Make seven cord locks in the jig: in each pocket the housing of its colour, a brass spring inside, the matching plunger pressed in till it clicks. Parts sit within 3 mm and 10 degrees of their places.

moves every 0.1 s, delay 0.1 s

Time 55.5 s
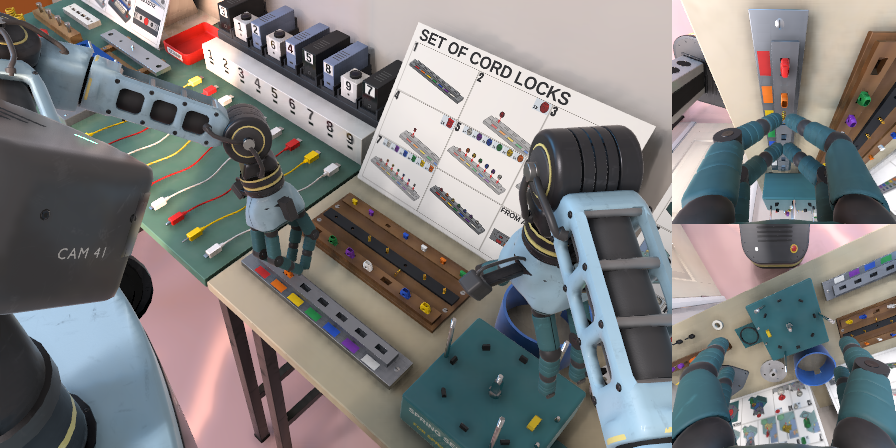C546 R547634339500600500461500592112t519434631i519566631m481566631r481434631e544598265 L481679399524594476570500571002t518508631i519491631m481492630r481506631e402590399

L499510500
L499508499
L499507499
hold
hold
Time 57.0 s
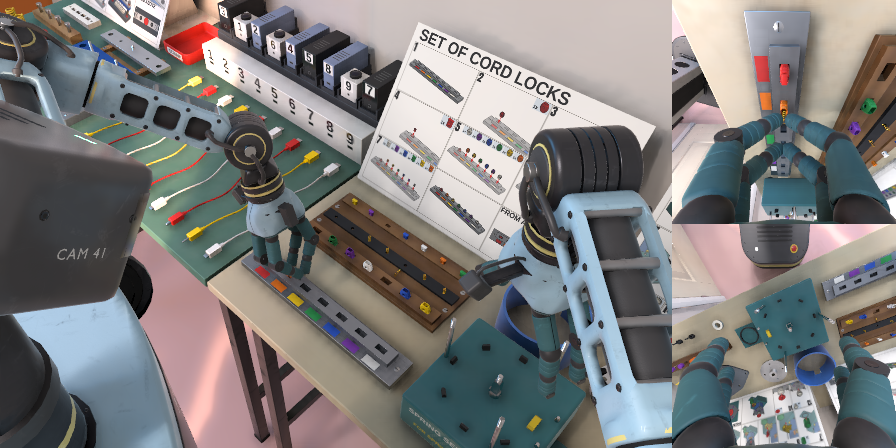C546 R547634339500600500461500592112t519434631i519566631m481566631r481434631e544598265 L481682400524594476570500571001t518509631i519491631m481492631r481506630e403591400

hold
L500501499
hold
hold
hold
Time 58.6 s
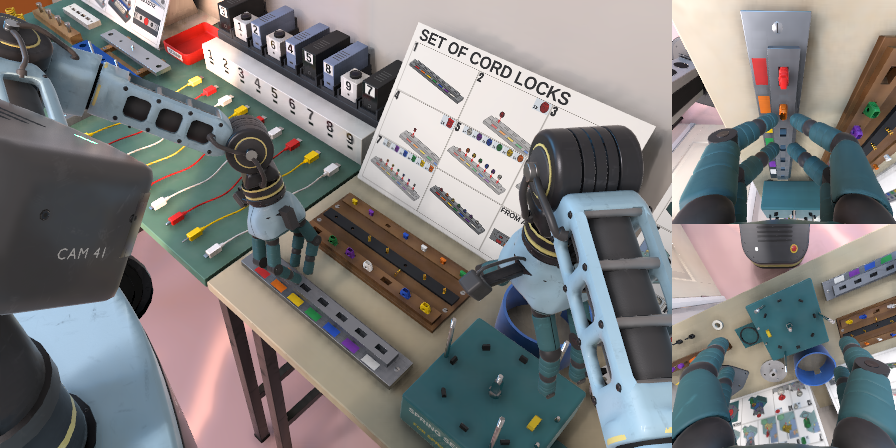C546 R547634339500600500461500592112t519434631i519566631m481566631r481434631e544598265 L481684400524594476570500571011t518514631i519486631m481487631r481512631e403591400

L501487499
L508487499
L517490500
L533495502
L546498503
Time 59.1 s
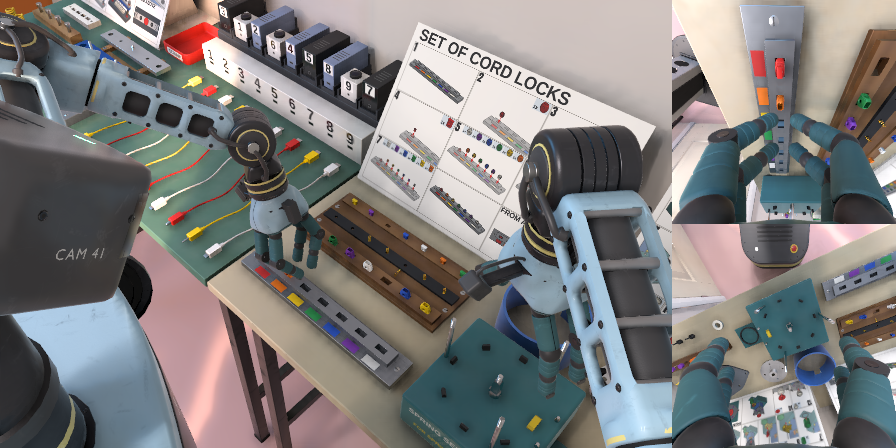C546 R547634339500600500461500592112t519434631i519566631m481566631r481434631e544598265 L483680400524594476570500571011t518514631i519486631m481487631r481513631e404591400

L557499504
L562499505
L565499505
L566499505
L566499504e558528505
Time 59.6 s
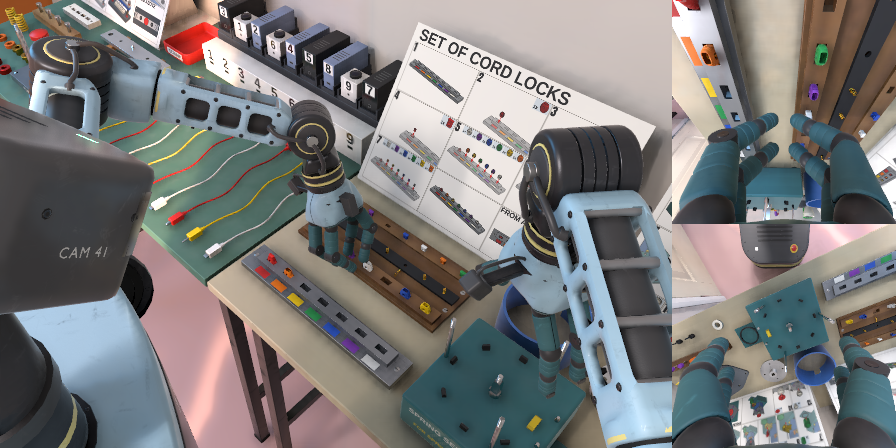C546 R547634339500600500461500592112t519434631i519566631m481566631r481434631e544598265 L505680402524594475571501571011t518514631i519486631m481487631r481513631e420604407

L566499504
L566502505
L564505505
L556509504
L545511503
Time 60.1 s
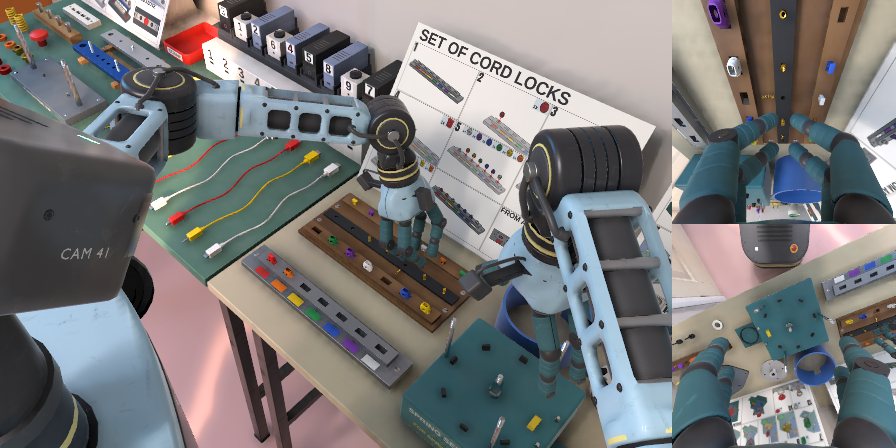C546 R547634339500600500461500592112t519434631i519566631m481566631r481434631e544598265 L532681405523594475571501571011t518514631i519486631m481487631r481513631e444614407

L529508501
hold
hold
hold
hold
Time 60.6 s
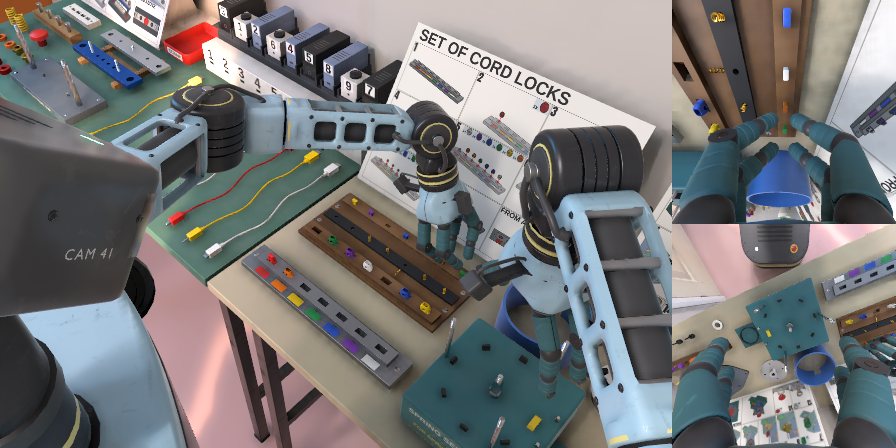C546 R547634339500600500461500592112t519434631i519566631m481566631r481434631e544598265 L544684406524594475571501571011t518514631i519486631m481487631r481513631e457618404

hold
L500506499
L499511499
L499513499
L499511499
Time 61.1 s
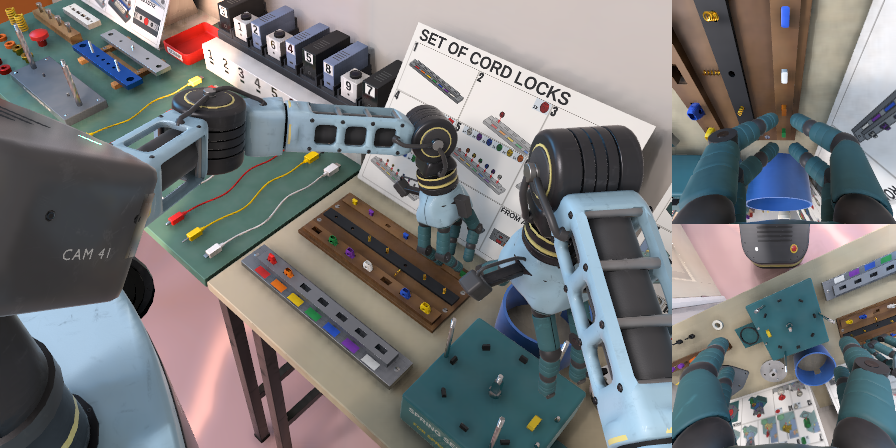C546 R547634339500600500461500592112t519434631i519566631m481566631r481434631e544598265 L544686406524594476571500571011t518514631i519486631m481487631r481513631e457618403

hold
L499503499
hold
Lt500496500i500505500m500504500r500496500
hold
Lt500496500i500505500m500504500
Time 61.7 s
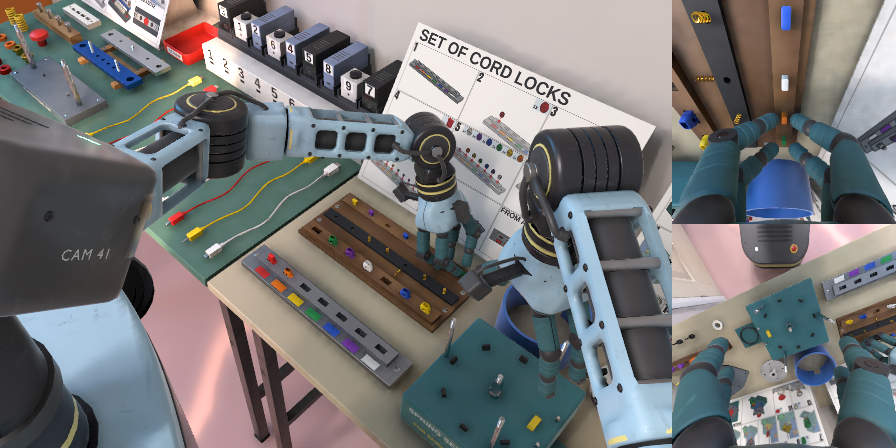C546 R547634339500600500461500592112t519434631i519566631m481566631r481434631e544598265 L544688406524594476570500571010t518513631i519487631m481487631r481513631e457620403

Lt500495500i500506499m500504500r500496500
Li500506499m500504500r500496500
L500501499t500499500i500506499m500504500
Lt500501500i500501500m500504501r500496501
Lt500496498i500506497m500504498r500497498
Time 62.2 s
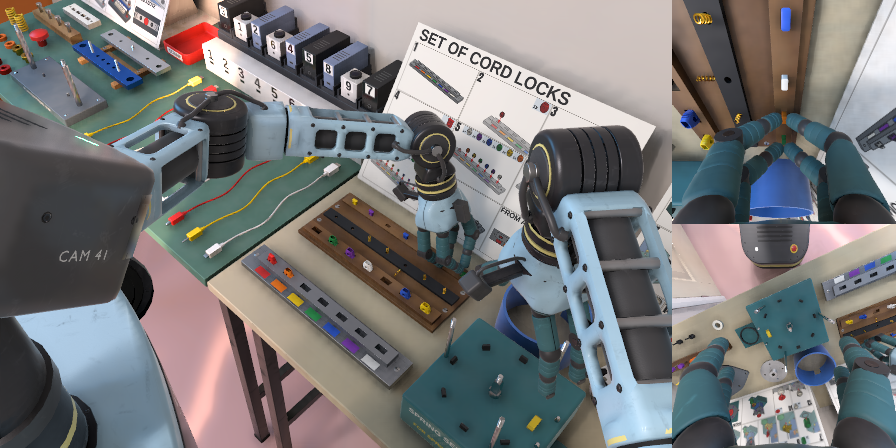C546 R547634339500600500461500592112t519434631i519566631m481566631r481434631e544598265 L544688406524594476570500571003t518509632i519491632m481493631r481507631e458619403

Lt500492497i500510496m500508496r500492496
L500497499i500511495m500508495r500492495
L500491499
L498483498
L494476498t500493497i500510496m500506497r500494497
L485476497t500495498i500508497r500495498
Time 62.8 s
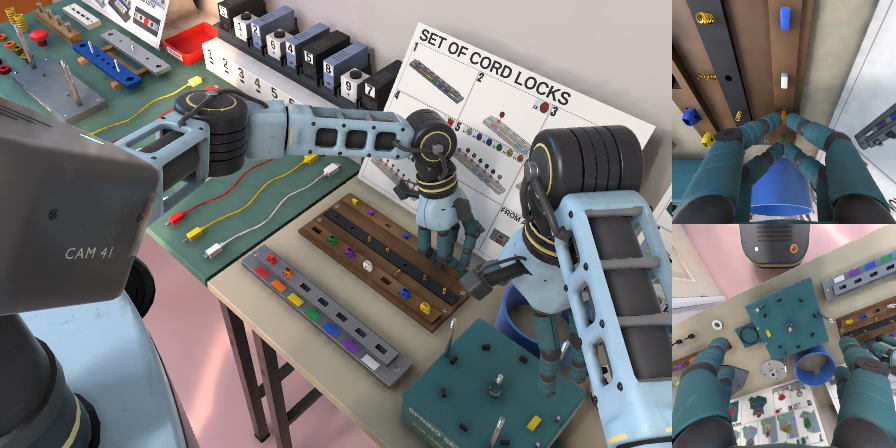C546 R547634339500600500461500592112t519434631i519566631m481566631r481434631e544598265 L544685406524594476570500571001t518508631i519491631m481494630r481506630e456618404

L475478496t500497499i500505498m500502499r500498499
L463484495i500507497m500504498r500497498
L452490494t500496498i500508497m500505498r500495498
L444495493i500509496m500506497
L439498492t500494497i500510496m500507497r500493497
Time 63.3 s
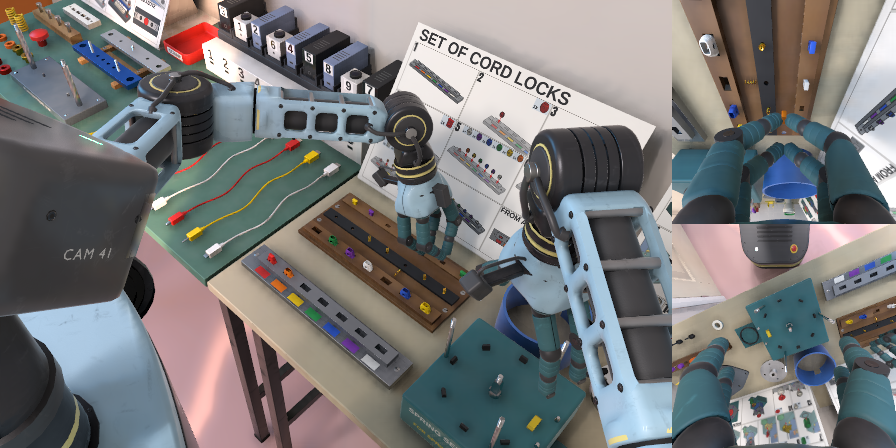C546 R547634339500600500461500592112t519434631i519566631m481566631r481434631e544598265 L534679405525594477570499571001t518508631i519491631m481494630r481507630e445614407

L438499492m500508496
L437500492r500492497
L437500492
L437500492m500507497
L438499492
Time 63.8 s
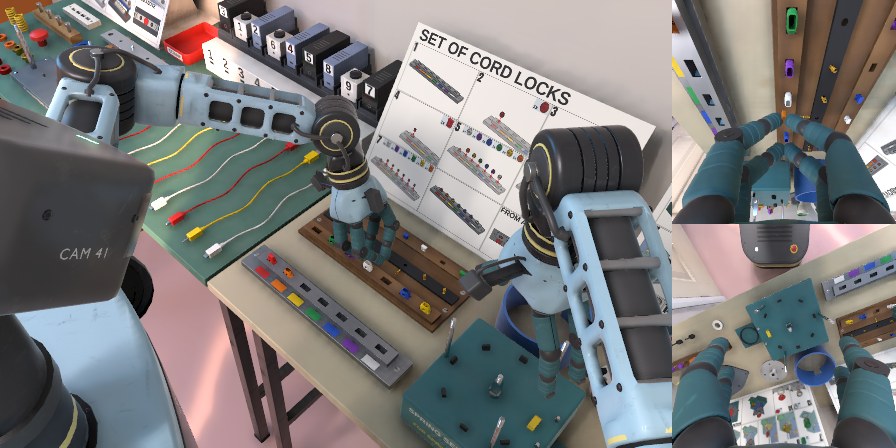C546 R547634339500600500461500592112t519434631i519566631m481566631r481434631e544598265 L509678402525594477570499571001t518508630i519491631m481494630r481506630e422605407

L438499492
L443499493
L452500494e470476483
L466500496e479485487
L481500497
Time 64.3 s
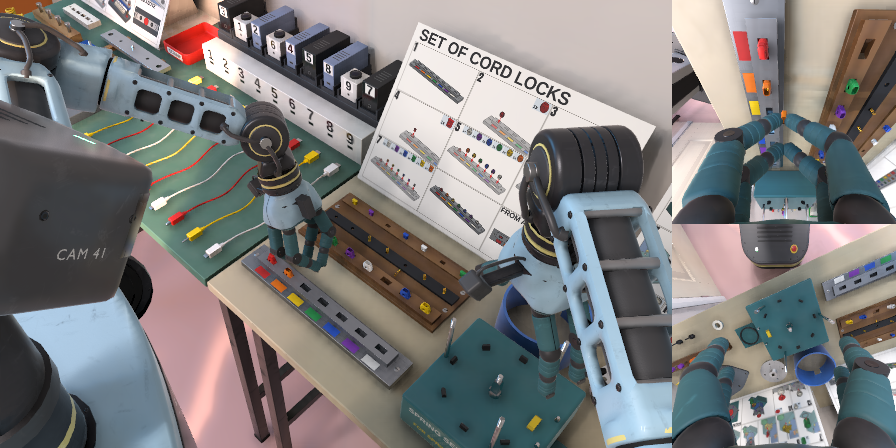C546 R547634339500600500461500592112t519434631i519566631m481566631r481434631e544598265 L485678400525594477570499571001t518508630i519491631m481494630r481506630e405592401

Lt500495498i500509496m500506497r500494497
Lt500497499i500506497m500503498r500497498
Li500506498m500503499r500498499
Lm500503499
L499500499
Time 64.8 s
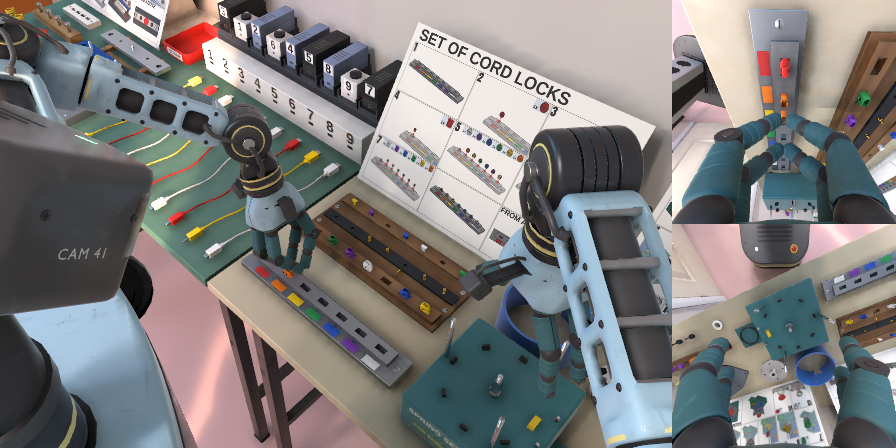C546 R547634339500600500461500592112t519434631i519566631m481566631r481434631e544598265 L481678399524594476570500571001t518508631i519491631m481494630r481506630e401590399

L499504499
L500507499
L500509499
L500509499
L500508499
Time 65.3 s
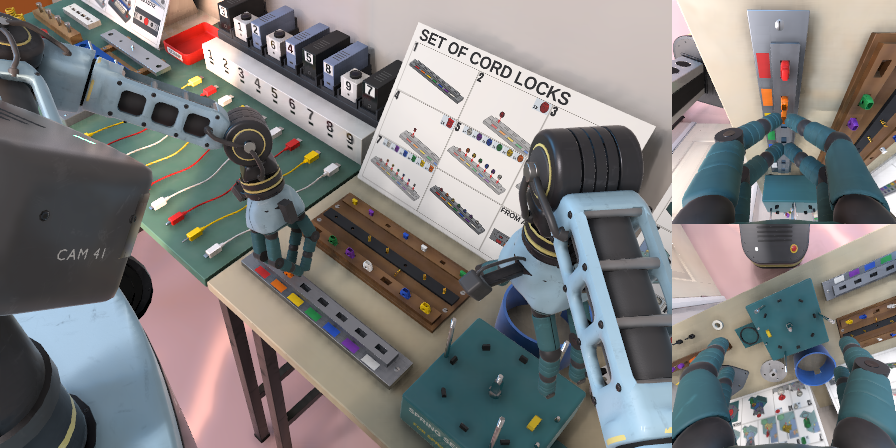C546 R547634339500600500461500592112t519434631i519566631m481566631r481434631e544598265 L481680399524594476571500571001t518508631i519491632m481493630r481507630e402590399

L499506498
L499504498
hold
hold
hold
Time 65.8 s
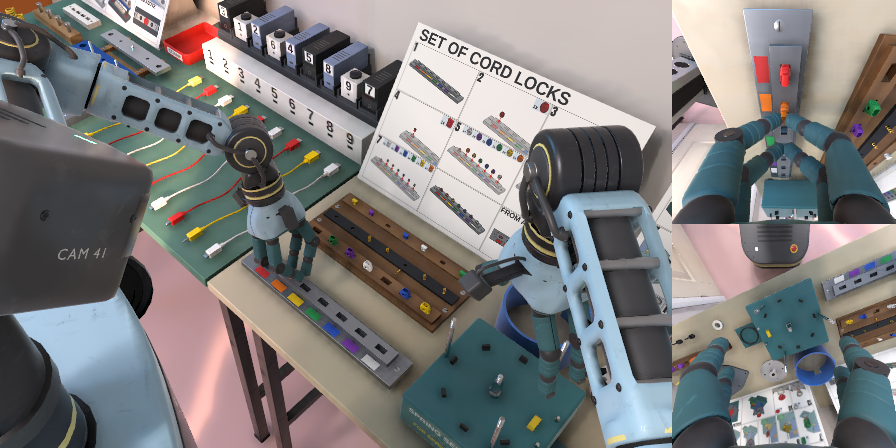C546 R547634339500600500461500592112t519434631i519566631m481566631r481434631e544598265 L481683399524594476571500571001t518508631i519491632m481493630r481507630e403591400

L500501499i500508496m500505498r500495498
L500502499t500496498i500509496m500506497r500494497
Lt500498499i500503499m500502499r500498499
Lt500501500i500498500m500499500r500501500
Lt500503500i500496500m500496500r500504500
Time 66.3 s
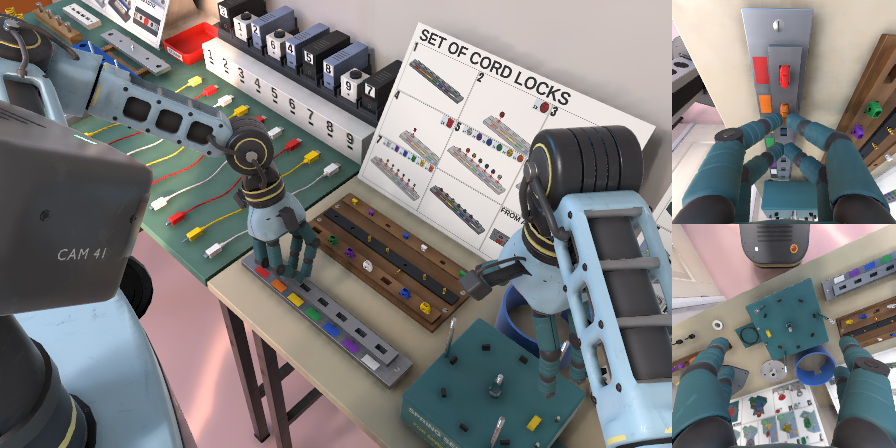C546 R547634339500600500461500592112t519434631i519566631m481566631r481434631e544598265 L481684399524594476570500571002t518509631i519491631m481493630r481507630e403591400

Lt500505500i500495500m500495500r500505500
hold
Lt500502500i500497500m500496500r500504500
Lm500497501r500503501
L499498499
L499494499
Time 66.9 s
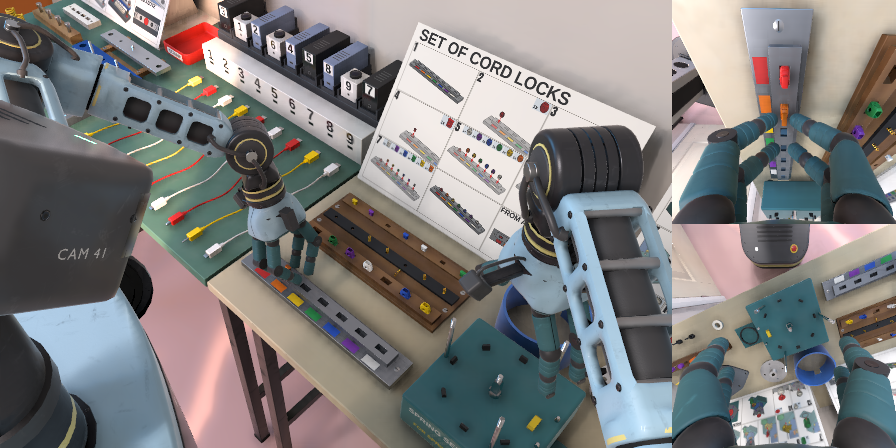C546 R547634339500600500461500592112t519434631i519566631m481566631r481434631e544598265 L481684399524594476570500571012t518513631i519486631m481488630r481513630e404591400

L499490499t500496500i500506499m500504500r500496500
Li500506500m500505500r500495500
L500494498t500496500m500505500r500495500
Lt500496500i500505500m500505500r500495500
Lt500496500i500505500m500505500r500495500
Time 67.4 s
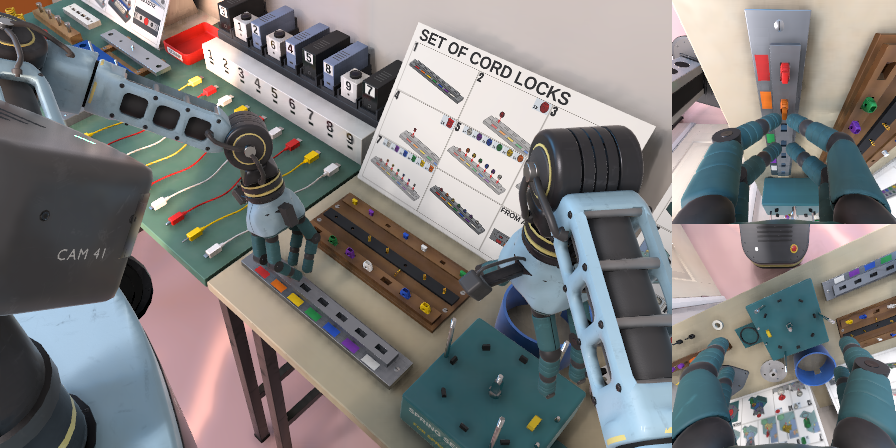C546 R547634339500600500461500592112t519434631i519566631m481566631r481434631e544598265 L481681399524594476570500571003t518510631i519490631m481491631r481510631e403591400

L499499499t500496500i500505500
L499500499t500497499i500505498m500505498r500495498
L499502499t500488494i500520489m500520489r500480489
L499505499t500478487i500533476m500534476r500466476
L500506499t500473481i500539466m500540466r500460466
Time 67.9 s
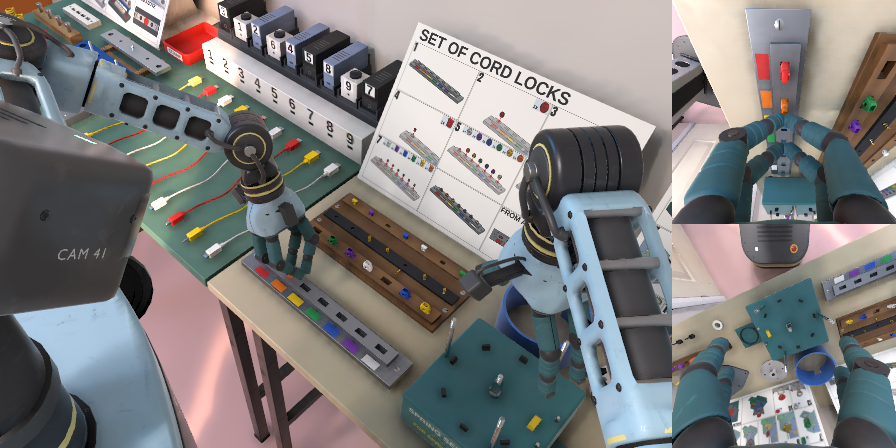C546 R547634339500600500461500592112t519434631i519566631m481566631r481434631e544598265 L481681399524594476570500571000t518506630i519495631m481494631r481506631e403591400

L500507499t501475484i500536471m500537471r500463471
L500505499t501481489i500530479m500530479r500470479
L499505499t501486493i500524486m500524486r500477486
Lt500490495i500518490m500518490r500482490
Lt500494498i500512494m500513494r500488494
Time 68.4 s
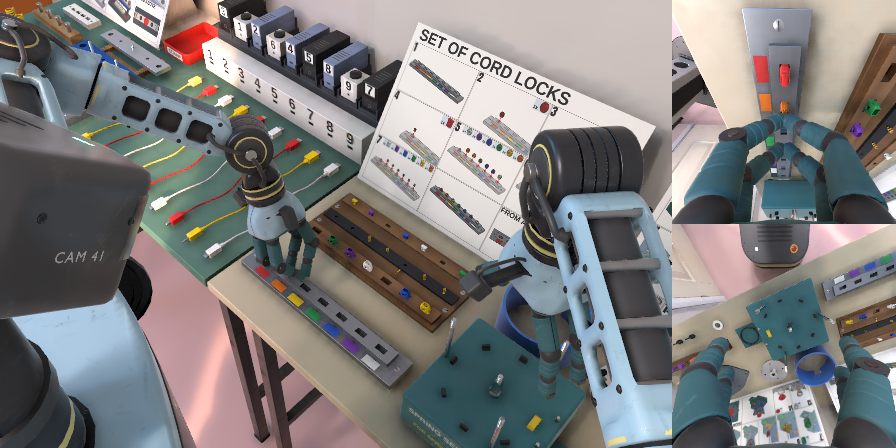C546 R547634339500600500461500592112t519434631i519566631m481566631r481434631e544598265 L481683399524594476570500571000t518504630i519495631m481495631r481505631e403591400

Lt500496499i500509496m500509496r500492496
Li500509496
Lr500491496
hold
L500502498t501496499m500509496r500491496
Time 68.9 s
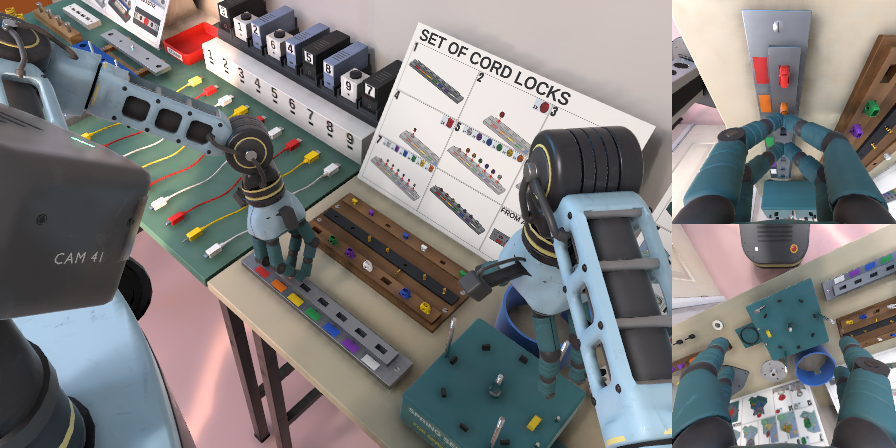C546 R547634339500600500461500592112t519434631i519566631m481566631r481434631e544598265 L481683399524594476570500571000t518505630i519493631m481494631r481506631e403591400

L500497498t501500499i500505497m500504497r500495497
L501491498t501506500i500497499m500496499r500504499
L508488496t501510501i500491500m500491500r500509500
L518488492t500509501m500491500r500509500
L533492487
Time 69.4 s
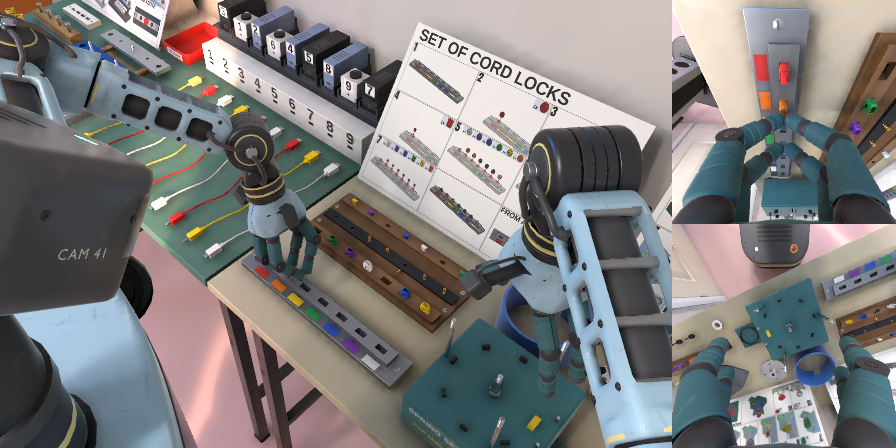C546 R547634339500600500461500592112t519434631i519566631m481566631r481434631e544598265 L482681399524594476570500571002t519510630i519492631m481491631r481509630e403591400

L547496483
L557498480
L563499478
L566499477
L566499476
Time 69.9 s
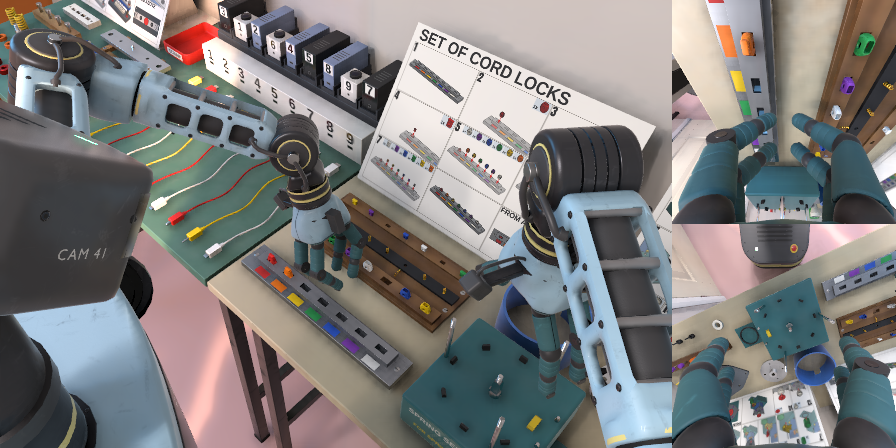C546 R547634339500600500461500592112t519434631i519566631m481566631r481434631e544598265 L500680393524594476571501571015t518516631i519485631m481485631r481516631e415601406

L567501476e561533504
L565504476e563529499
L558506479
L546508483
L529506489
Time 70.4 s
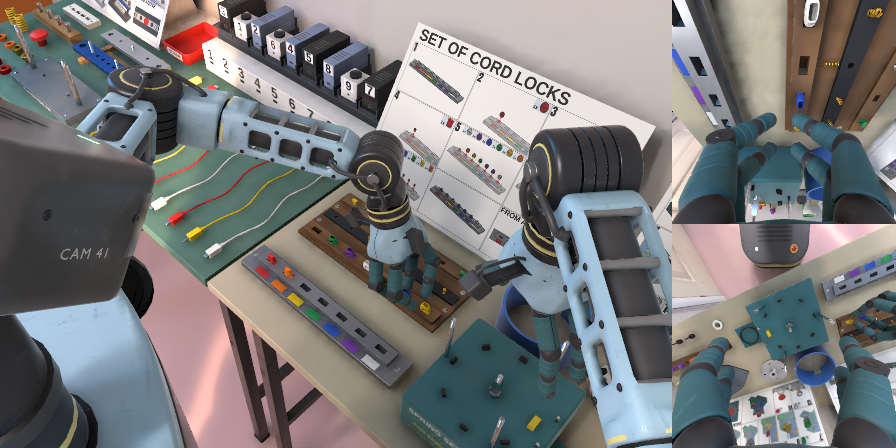C546 R547634339500600500461500592112t519434631i519566631m481566631r481434631e544598265 L529681384523594475571501571015t518516631i519485631m481484631r481516631e443616407

hold
hold
hold
hold
hold
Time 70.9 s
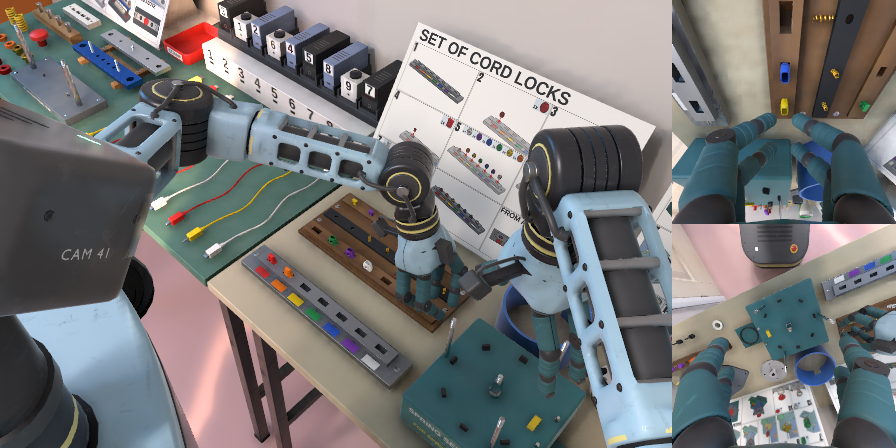C546 R547634339500600500461500592112t519434631i519566631m481566631r481434631e544598265 L534683382524594476570500571015t518516631i519485631m481484631r481516631e446617406

L500505499
L500509499
L499512499
L499510499
L499507499
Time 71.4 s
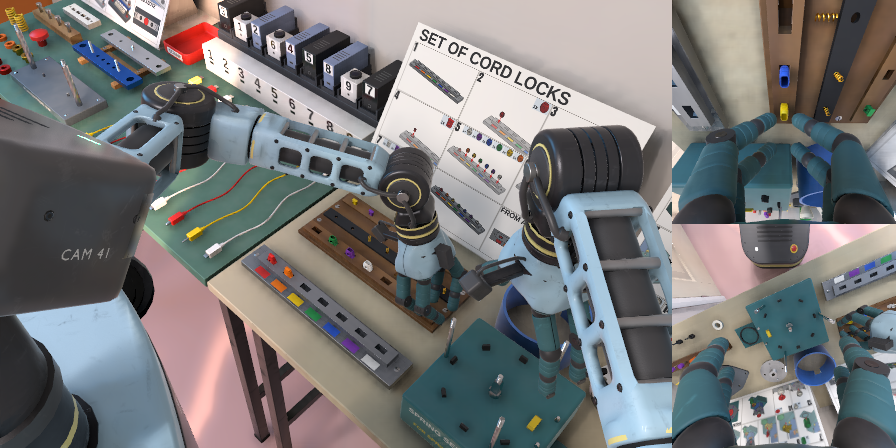C546 R547634339500600500461500592112t519434631i519566631m481566631r481434631e544598265 L534686382524594476571500571015t518516631i519485631m481484631r481516631e447618406

hold
hold
Lt500495500i500506499m500505500r500496500
hold
Li500505500
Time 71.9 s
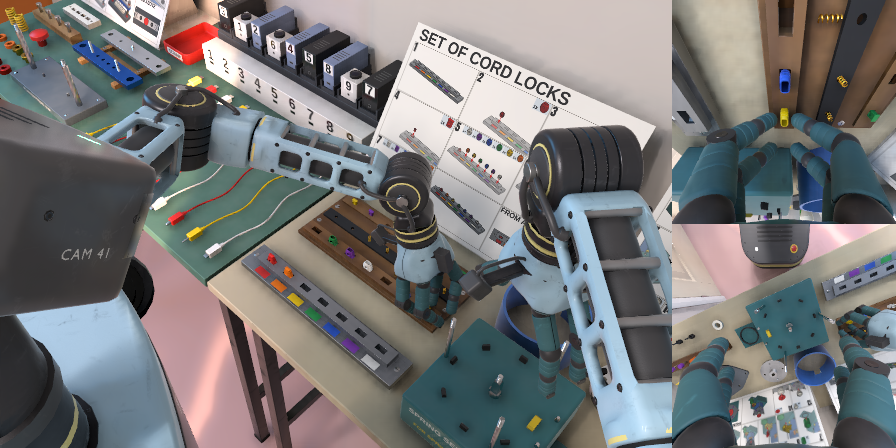C546 R547634339500600500461500592112t519434631i519566631m481566631r481434631e544598265 L534687382524594476570500571011t518514631i519486631m481486631r481514631e447619406

Lt500495500i500504500m500505500r500496500
L500498499t501500500i500499500m500505500r500496500
L500493499r500496500
L499486499t500501499m500505500r500496500
L495480499r500496500
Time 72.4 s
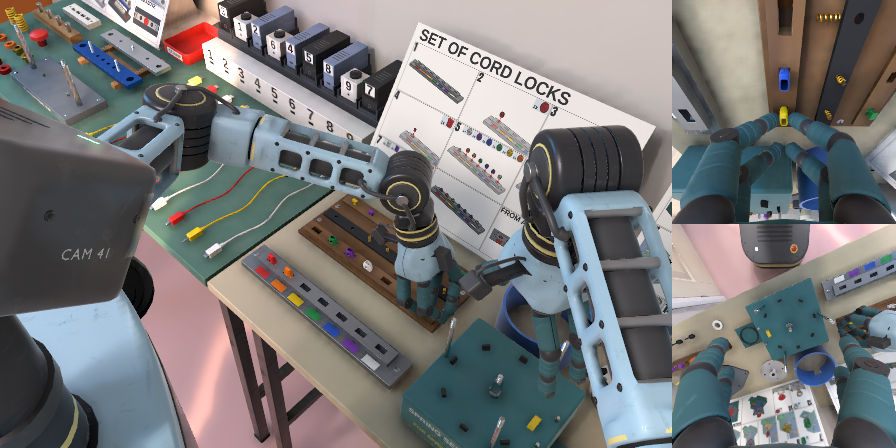C546 R547634339500600500461500592112t519434631i519566631m481566631r481434631e544598265 L534686382524594476570500571008t519512631i519488631m481493631r481509631e447618406

L490478500r500496500
L480480503t500496499i500505498m500504498r500496498
L468485506t500496500i500505500m500502499r500496499
L454491509
L444496511t500499499i500503499m500505498r500495498
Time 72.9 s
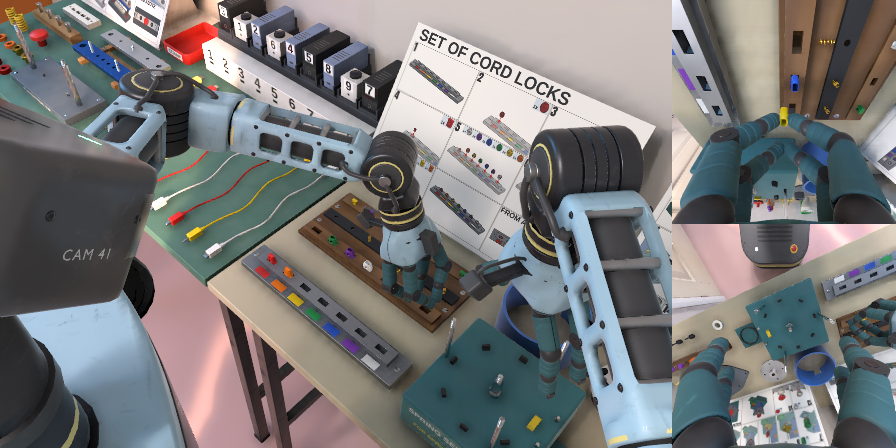C546 R547634339500600500461500592112t519434631i519566631m481566631r481434631e544598265 L527679384525594476570500571006t519511631i519489631m481494631r481507631e440614408

L437499513t500496498i500508496m500511496r500490496
L434499514t500495497i500509495m500512495r500490495
L434499513t500494498i500509496m500512495r500489495
L435500513
L444500511
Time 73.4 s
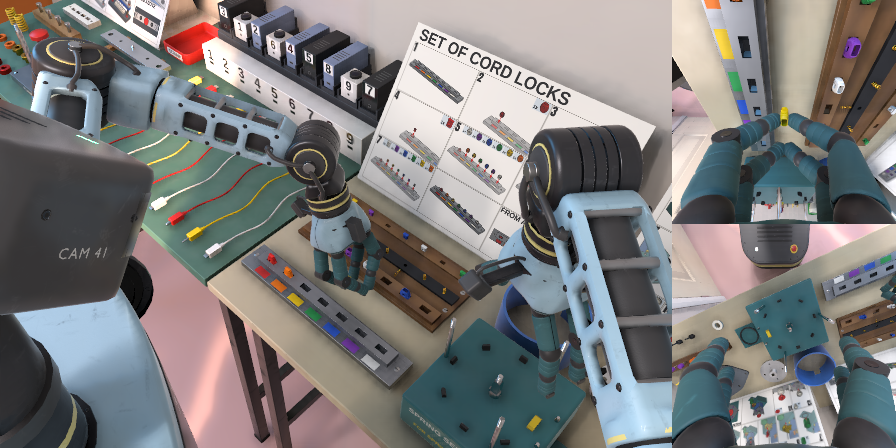C546 R547634339500600500461500592112t519434631i519566631m481566631r481434631e544598265 L502678389525594476570499571004t519510630i519490630m481495631r481506631e418603407

L456500509
L472501505
L486500502
hold
hold
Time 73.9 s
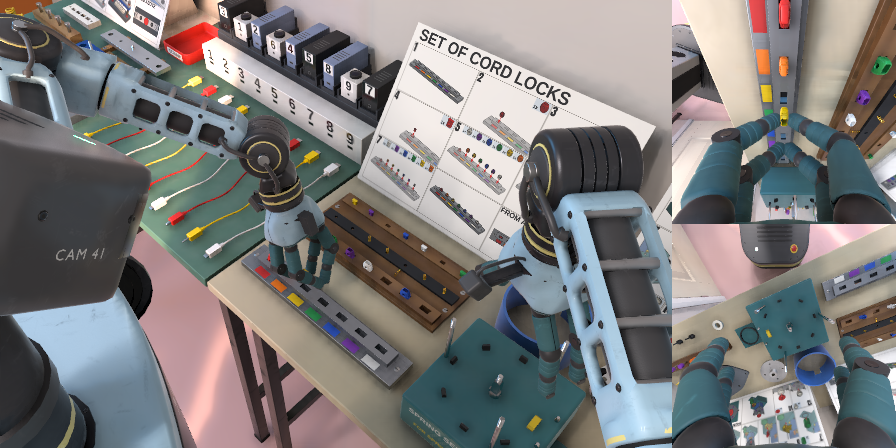C546 R547634339500600500461500592112t519434631i519566631m481566631r481434631e544598265 L488678392525594476570500571004t519510631i519490631m481495631r481506631e406593402

hold
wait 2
L499505499
L500510499
L500513498
L500512498
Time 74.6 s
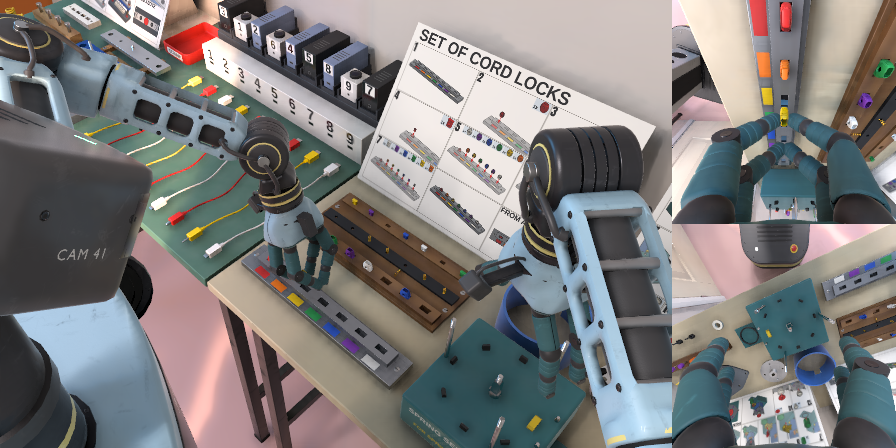C546 R547634339500600500461500592112t519434631i519566631m481566631r481434631e544598265 L488680392524594476570500571004t519510631i519490631m481495631r481506631e406593402

L500510498
L499508499
L499505499
hold
hold
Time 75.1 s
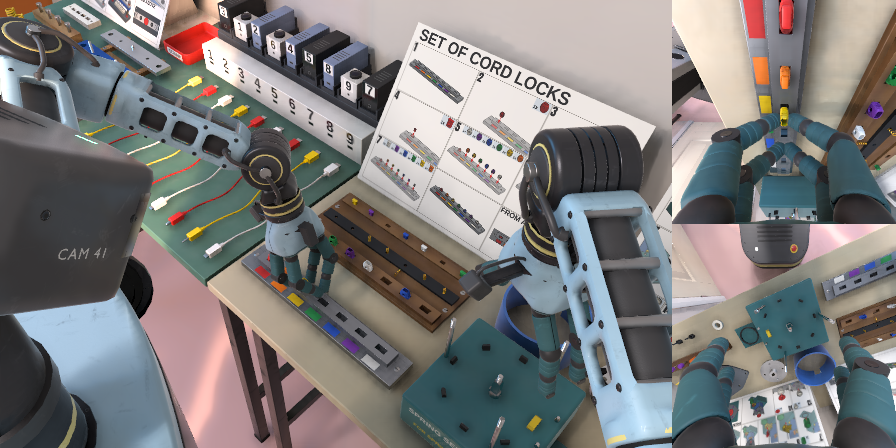C546 R547634339500600500461500592112t519434631i519566631m481566631r481434631e544598265 L488684392524594476571500571004t519510631i519490631m481495631r481506631e408595403

hold
L500502499t500492497i500512495m500515493r500485493
L500503499t500491496i500514494m500516492r500484492
L499503499t500497499i500505498m500505498r500494498
Lt500502500i500499500m500499500r500501500
Lt500504500i500496500m500496500r500504500
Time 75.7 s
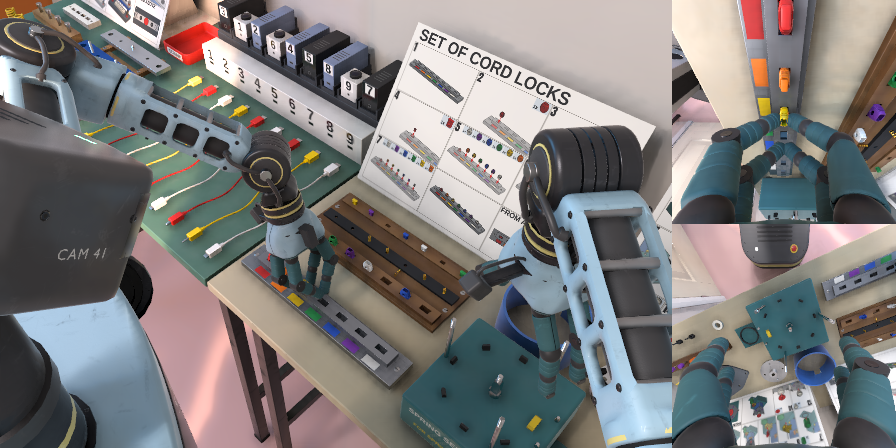C546 R547634339500600500461500592112t519434631i519566631m481566631r481434631e544598265 L488685392524594476570500571004t519510630i519490630m481495631r481506631e408595403

Lt500505500i500495500m500496500r500504500
hold
L500501499r500502500
Lt500504501i500501500
L500499499
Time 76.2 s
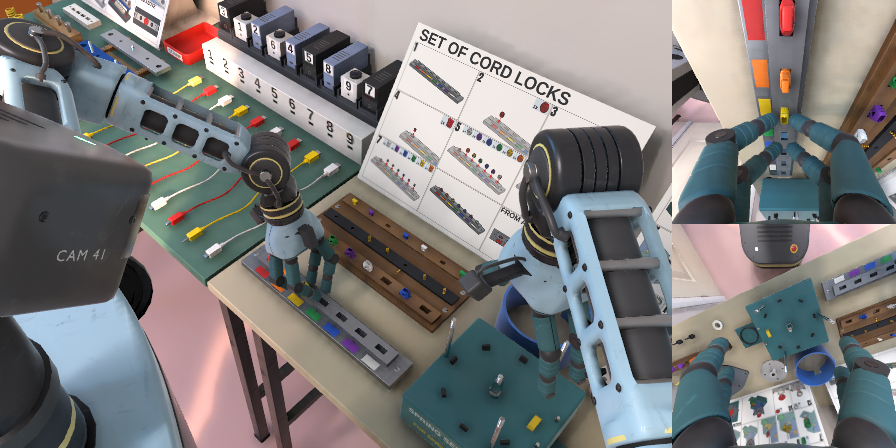C546 R547634339500600500461500592112t519434631i519566631m481566631r481434631e544598265 L488685392524594476570500571011t518513630i519485630m481491632r481511631e408595403

L500492499m500498500r500502500
L501484499t500499501i500500501m500495500r500503500
L505481503
L511484510t500498500m500497499
L520490520i500499500
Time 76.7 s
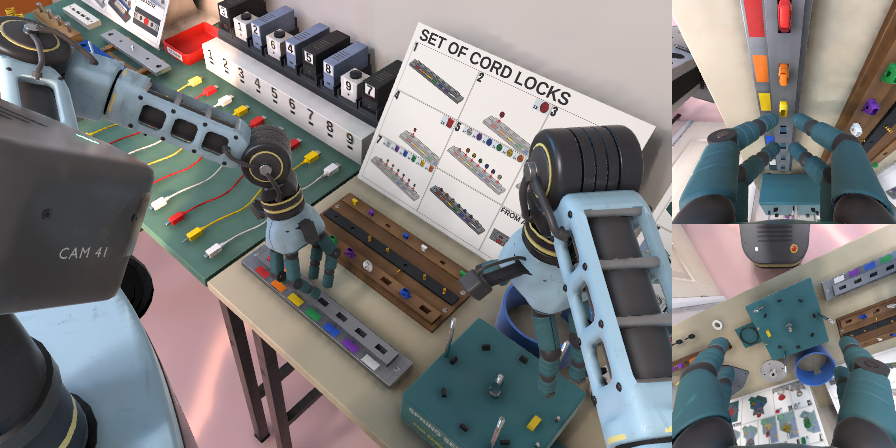C546 R547634339500600500461500592112t519434631i519566631m481566631r481434631e544598265 L488682393524594476570500571013t518515631i519487631m481487632r481513631e407594402

L529495529
L536498535
L540500538
L541502540
L541505539
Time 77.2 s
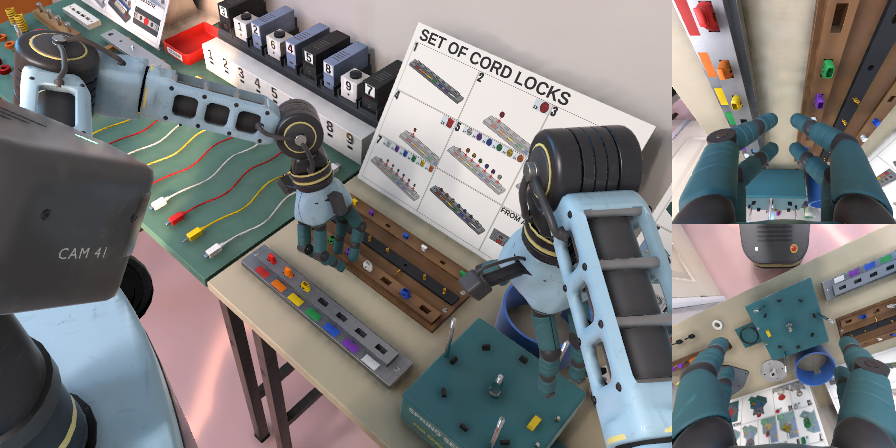C546 R547634339500600500461500592112t519434631i519566631m481566631r481434631e544598265 L500680404524594475571501571012t518514631i519486631m481486631r481514631e416601406

L536509534e539522505
L529510527
L518507517
hold
L502501503
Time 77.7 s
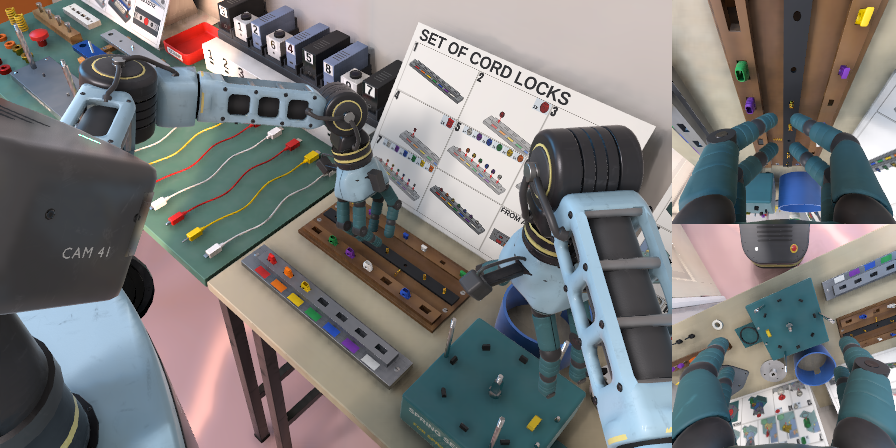C546 R547634339500600500461500592112t519434631i519566631m481566631r481434631e544598265 L514683418524594475571501571012t518514631i519486631m481486631r481514631e431610408

hold
hold
hold
L500505499
L499510499
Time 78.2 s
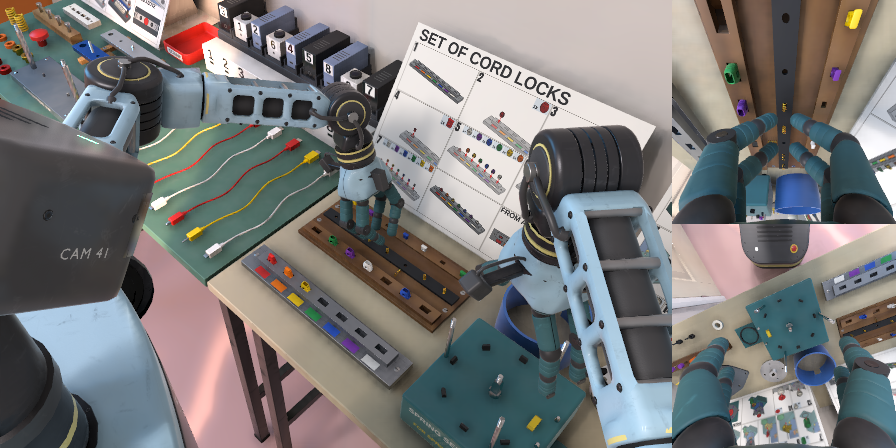C546 R547634339500600500461500592112t519434631i519566631m481566631r481434631e544598265 L514683419524594476570500571012t518514631i519486631m481486631r481514631e431610408

L499512499
L499511499
hold
L499503499
hold
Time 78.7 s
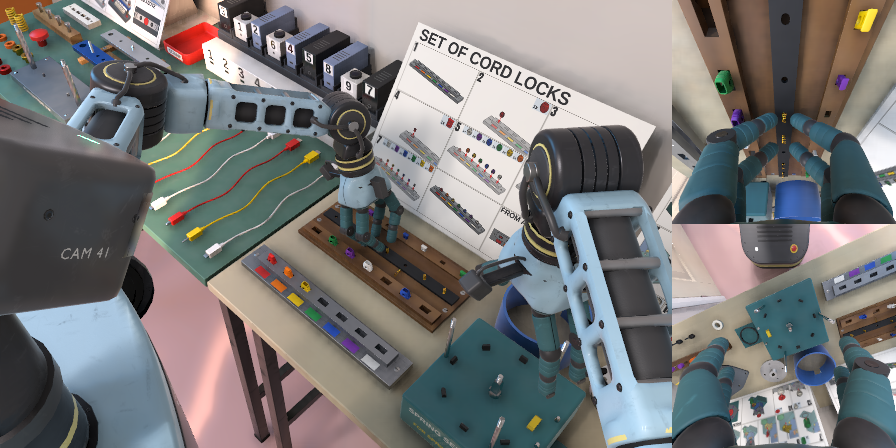C546 R547634339500600500461500592112t519434631i519566631m481566631r481434631e544598265 L514688419524594476570500571012t518514631i519486631m481486631r481514631e432612408

Lt500496500i500505500m500504500r500494499
hold
Lt500496500m500504500r500494500
Lt500495500i500505500m500505500r500495500
Li500505500r500496500
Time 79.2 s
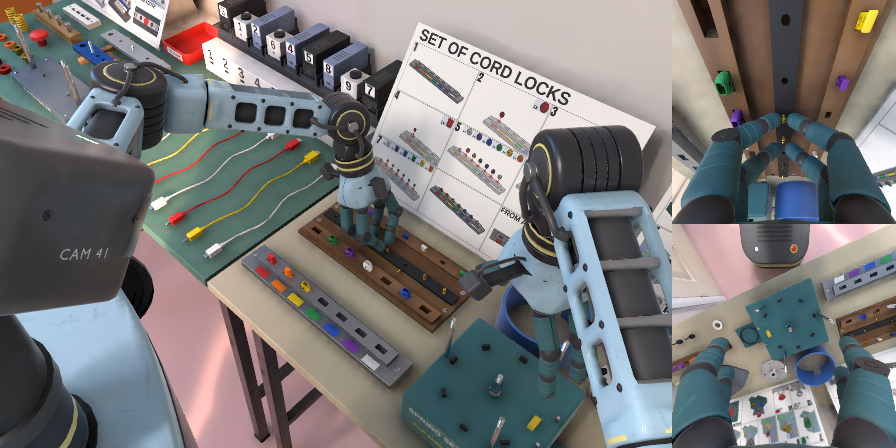C546 R547634339500600500461500592112t519434631i519566631m481566631r481434631e544598265 L514688419524594476570500571004t518510631i519490631m481490631r481508631e432612408

Lt500499500i500505500m500505500r500496500
Lt500498499i500503499m500501499r500498499
Lt500497499i500504498m500502499r500497499
hold
hold
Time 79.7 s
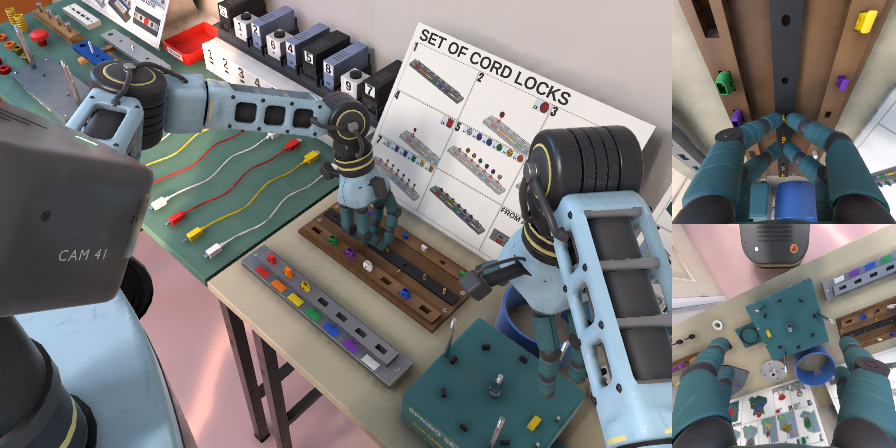C546 R547634339500600500461500592112t519434631i519566631m481566631r481434631e544598265 L514688419524594476570500571003t518510631i519491632m481492631r481506631e432612408

L500495499
L499489498
L497480496
L493475492
L485476484
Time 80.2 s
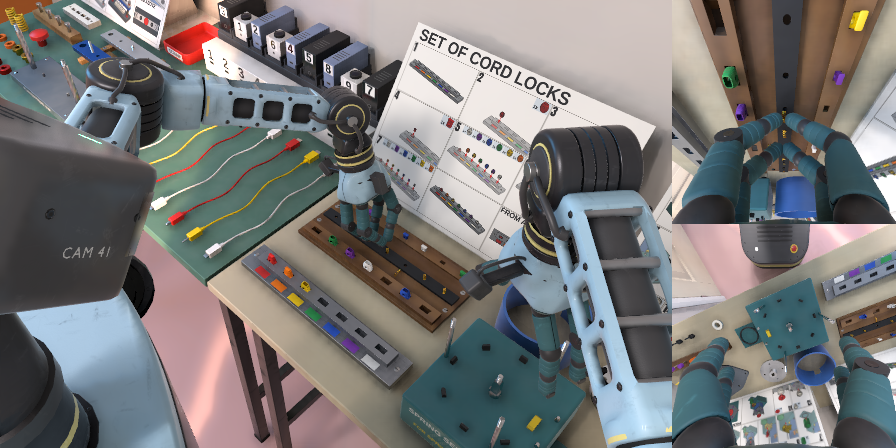C546 R547634339500600500461500592112t519434631i519566631m481566631r481434631e544598265 L514683418524594476570500571002t518509631i519491631m481492631r481506631e430610408

L476481475
L465488465
L457494457
L452498452
L452499451
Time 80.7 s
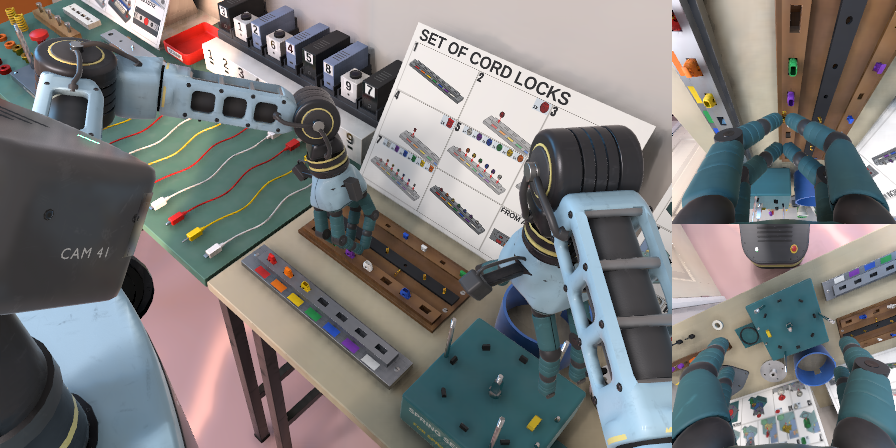C546 R547634339500600500461500592112t519434631i519566631m481566631r481434631e544598265 L500678405525594477570499571002t518509631i519491631m481492631r481506631e415601406

L459500457
L467500465
L479500478
L489500488
hold
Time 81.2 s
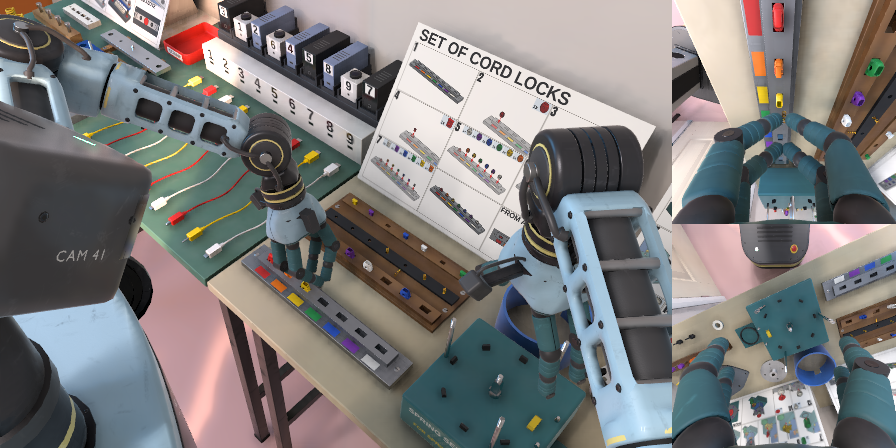C546 R547634339500600500461500592112t519434631i519566631m481566631r481434631e544598265 L488678393525594477570499571002t518509631i519491631m481492631r481506631e406593402

hold
hold
hold
L499504499t500497498i500506498m500504498r500496498
L499508500t500496498m500505498r500495498
L499510500
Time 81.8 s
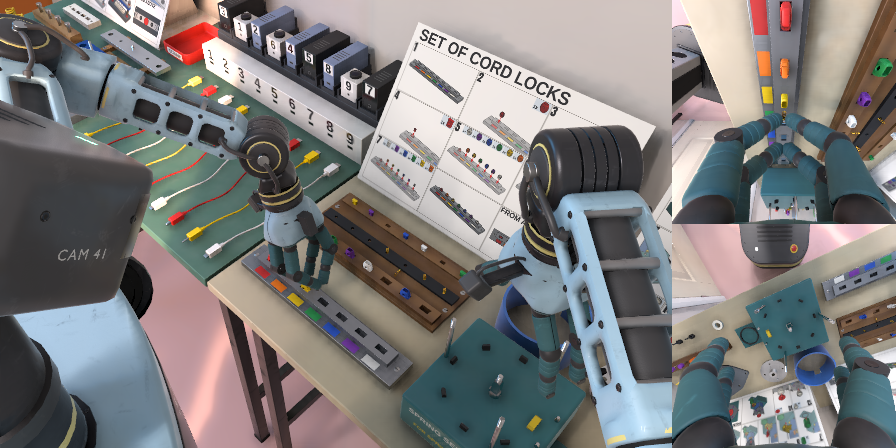C546 R547634339500600500461500592112t519434631i519566631m481566631r481434631e544598265 L488679392524594476570500571001t518509631i519491631m481492631r481506631e406593402

L499510500
L499508499
L499506498
hold
L500502499
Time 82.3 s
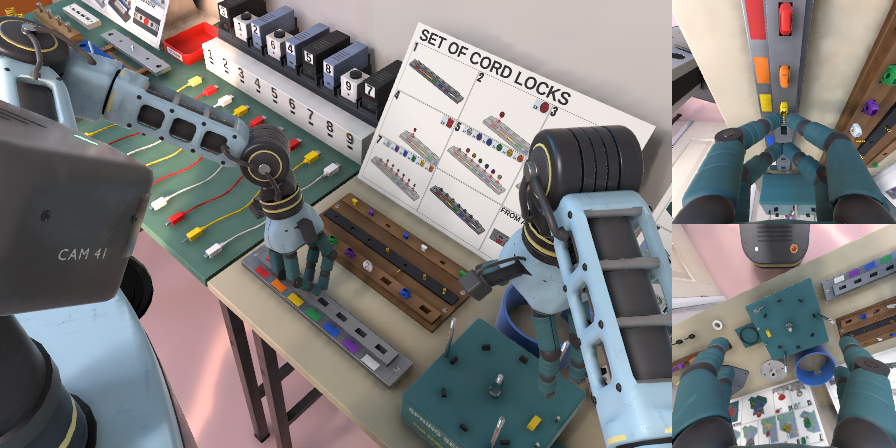C546 R547634339500600500461500592112t519434631i519566631m481566631r481434631e544598265 L488683392524594476570500571001t518508631i519491631m481492631r481505631e407594402

hold
hold
L499499499
hold
Li500507497m500505498
